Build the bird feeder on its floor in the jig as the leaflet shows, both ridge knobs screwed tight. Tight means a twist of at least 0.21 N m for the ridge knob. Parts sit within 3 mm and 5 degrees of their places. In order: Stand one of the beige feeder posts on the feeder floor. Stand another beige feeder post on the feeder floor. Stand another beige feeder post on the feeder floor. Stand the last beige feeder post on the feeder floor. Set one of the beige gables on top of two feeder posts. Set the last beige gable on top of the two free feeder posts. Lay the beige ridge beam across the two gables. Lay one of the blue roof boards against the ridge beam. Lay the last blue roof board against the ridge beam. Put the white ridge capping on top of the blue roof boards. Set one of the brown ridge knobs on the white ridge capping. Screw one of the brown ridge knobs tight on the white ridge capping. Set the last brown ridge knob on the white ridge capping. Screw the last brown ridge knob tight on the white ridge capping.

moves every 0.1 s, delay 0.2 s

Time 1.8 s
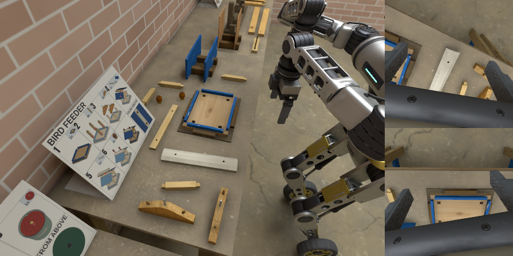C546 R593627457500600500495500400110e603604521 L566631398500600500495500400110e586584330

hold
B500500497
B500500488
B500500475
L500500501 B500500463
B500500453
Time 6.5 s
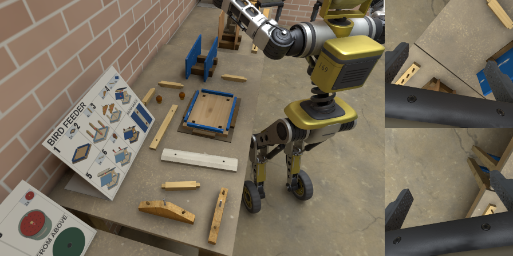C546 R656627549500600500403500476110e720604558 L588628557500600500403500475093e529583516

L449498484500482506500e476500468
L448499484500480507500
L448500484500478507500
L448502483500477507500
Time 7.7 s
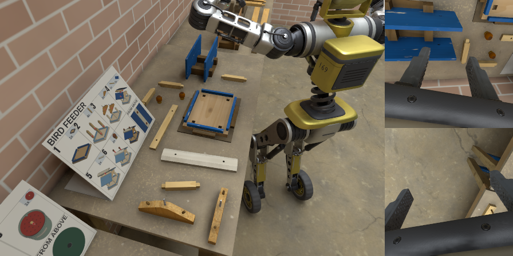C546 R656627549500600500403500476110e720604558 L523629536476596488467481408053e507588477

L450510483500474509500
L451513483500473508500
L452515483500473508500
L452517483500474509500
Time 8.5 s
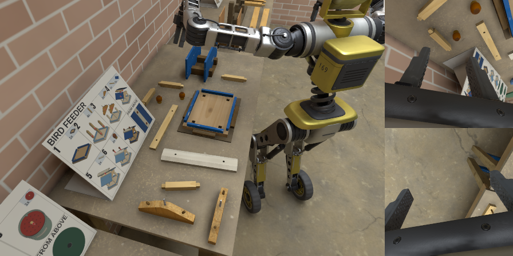C546 R656627549500600500403500476110e720604558 L479640520472590466549483414053e504599468

L461530484500478508500
L464535485500479507500
L468539487501480507500
L474542488501481507500e502510523
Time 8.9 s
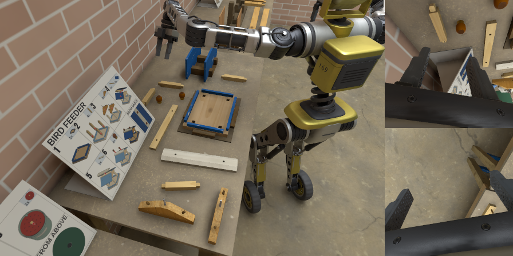C546 R656627549500600500403500476110e720604558 L461652512476587456577490438053e503601470

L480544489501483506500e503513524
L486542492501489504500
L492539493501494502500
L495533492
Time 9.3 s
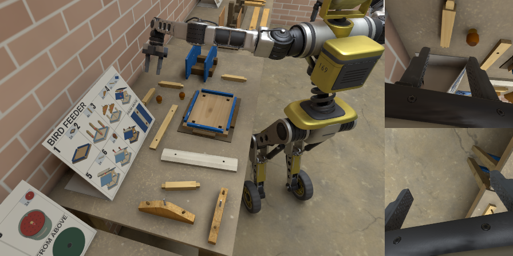C546 R656627549500600500403500476110e720604558 L449670506482585450593498463053e504606480

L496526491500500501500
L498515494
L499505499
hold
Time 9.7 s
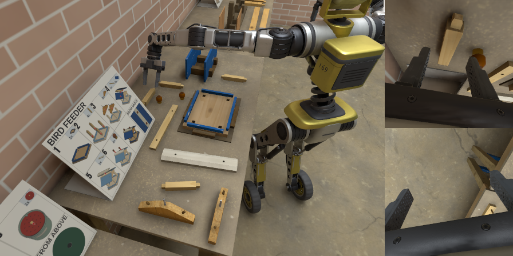C546 R656627549500600500403500476110e720604558 L446685502484585449595500469053e505613484

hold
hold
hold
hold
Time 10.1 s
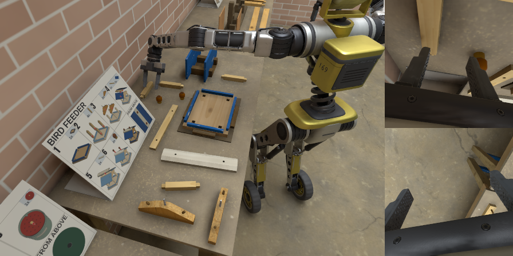C546 R656627549500600500403500476110e720604558 L446686501483585450595500468053e505614484

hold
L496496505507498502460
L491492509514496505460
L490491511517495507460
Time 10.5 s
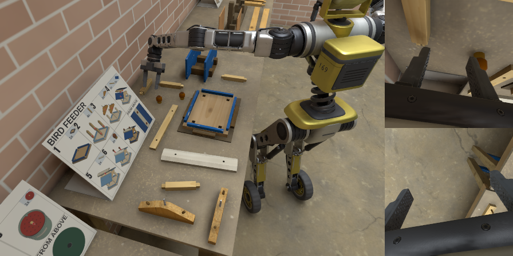C546 R656627549500600500403500476110e720604558 L446686501483585450595500468053e505614484

L490492512519495507486
L490493513519495507500
L490492513519495507500
L489492514519495507500
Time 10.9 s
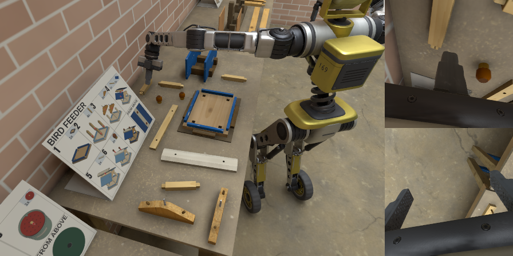C546 R656627549500600500403500476110e720604558 L442683506478593470596516477000e503610474

L488495512518495507500
L491505509514496505500
L496514504508498503500
L498511502504499502500
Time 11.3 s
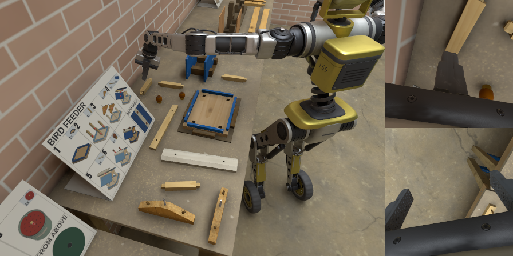C546 R656627549500600500403500476110e720604558 L437680512469595495595531491000e503609465

hold
L500500500
hold
L500501500
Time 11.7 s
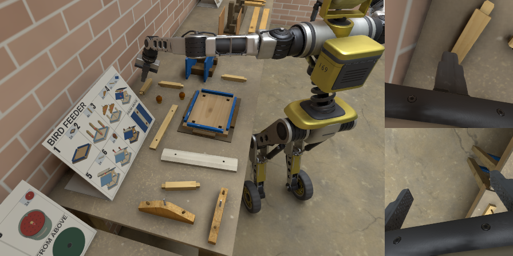C546 R656627549500600500403500476110e720604558 L436683513466594502594534496000e503610463

L500507502
L500514505499501500500
L500516506
L499513505
L499510503
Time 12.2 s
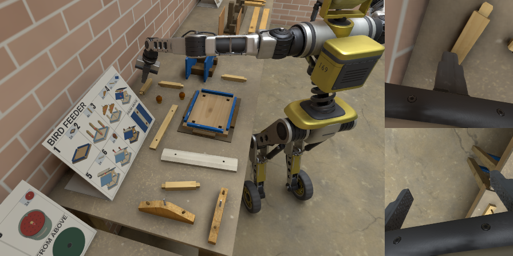C546 R656627549500600500403500476110e720604558 L436687514466594502594534495000e503611465

L500507503
hold
L501505500
L503504495
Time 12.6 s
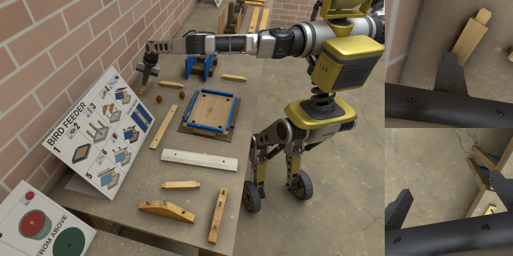C546 R656627549500600500403500476110e720604558 L435690516465594502594535495000e503612469

L507504489
L511504480
L513504475
L513504474
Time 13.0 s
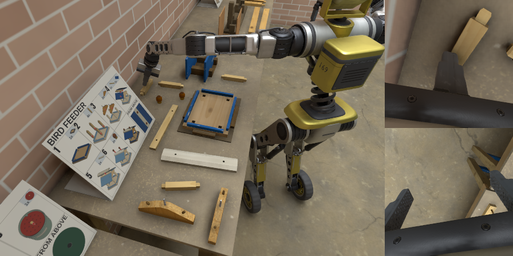C546 R656627549500600500403500476110e720604558 L437690514465594502594535495000e503612466

L512504476
L510504480
L507504484
L504504490
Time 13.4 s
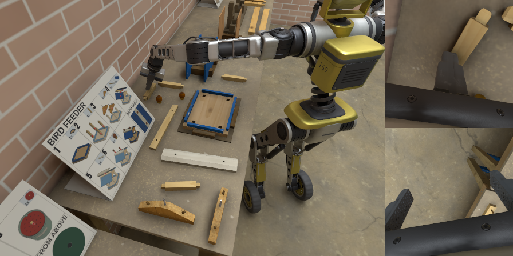C546 R656627549500600500403500476110e720604558 L442690504465594502594535495000e504611452

L502502495
L501496497
L500489498
L500483499
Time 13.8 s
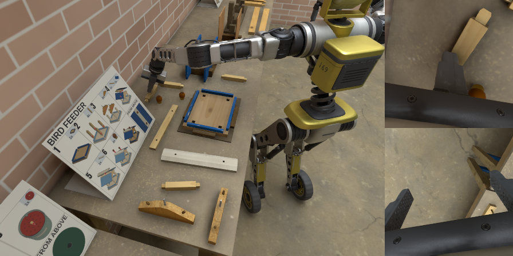C546 R656627549500600500403500476110e720604558 L444690501465594502594535495000e505611448

L500482500
L500489499
L500496500
hold
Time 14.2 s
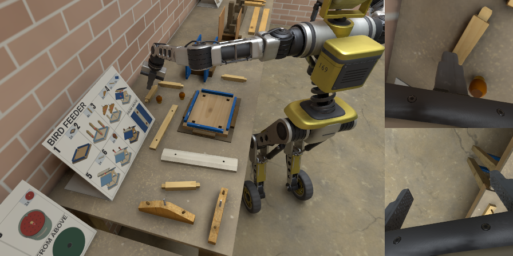C546 R656627549500600500403500476110e720604558 L444684500466594502594534495000e506611445

hold
L502500503494501497540
L503499505489503495540
L504498506486503494540
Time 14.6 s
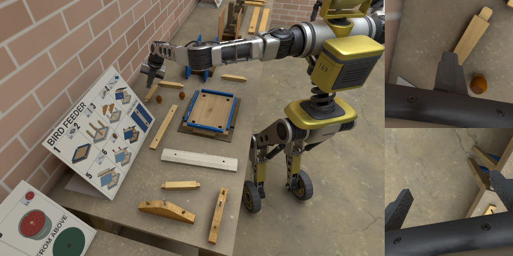C546 R656627549500600500403500476110e720604558 L444683500466594500594534495000e506611445

L504498504484503494515
L504497504483504494500
Re500500499 L504497504483503493500e498496540
L504498505483503493500
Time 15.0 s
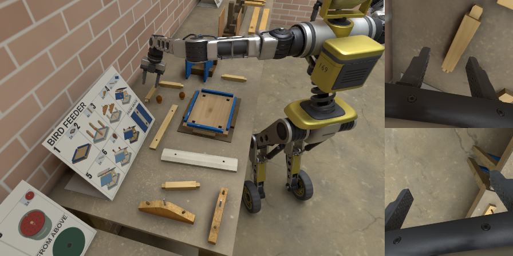C546 R656627549500600500403500476110e720604558 L446682502475595481596522483052e503610457

L503497505483504494500
L503500502484503494500
L501503501487503495500
L500510496492502497500
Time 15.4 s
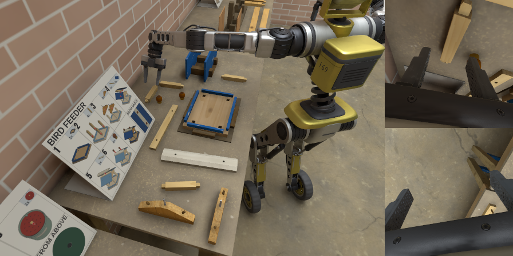C546 R656627549500600500403500476110e720604558 L447681504483589458596507474052e503610474

L499515492496501499500
L498511493
L499504498
hold
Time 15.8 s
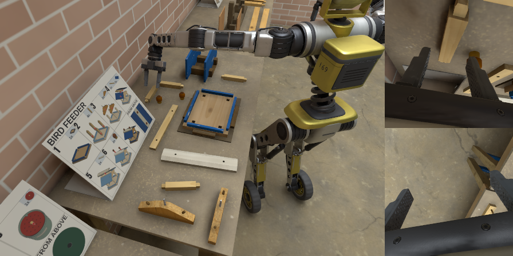C546 R656627549500600500403500476110e720604558 L447686502485585449596500472052e505614484

hold
L498508495
L496516490
L496518489501499500500
L497515491
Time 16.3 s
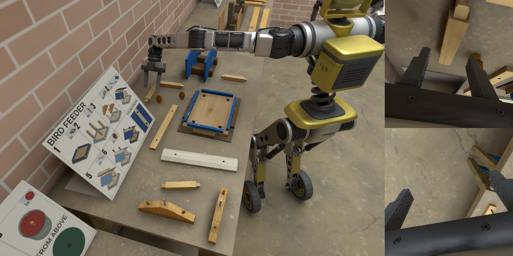C546 R656627549500600500403500476110e720604558 L447687501485585449596500472052e505615484

L498512492
L498509494
hold
hold
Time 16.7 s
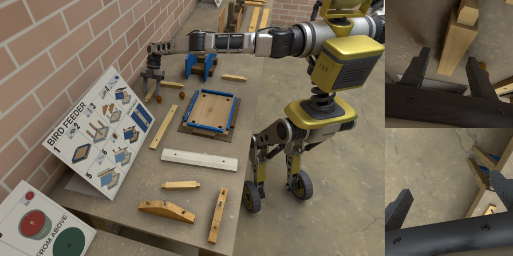C546 R656627549500600500403500476110e720604558 L446694497485585450596500473052e506619484

L500500500500500500460
L500500500500500500460
L500500500500500500460
L500500500500500500477
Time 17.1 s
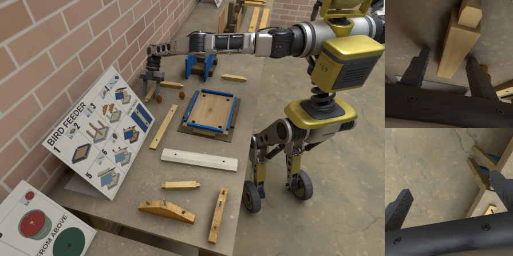C546 R656627549500600500403500476110e720604558 L445695496485585450596500473050e506619484

L500499500
L500495500
L500489500
L500481500
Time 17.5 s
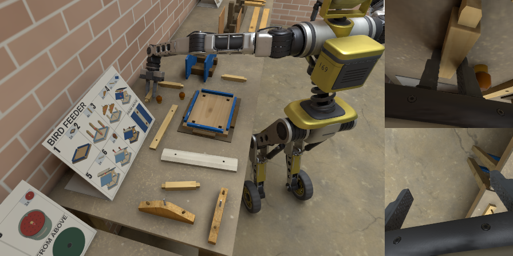C546 R656627549500600500403500476110e720604558 L445695496486585450596500473023e506619484

L500478500
L500485499
hold
hold
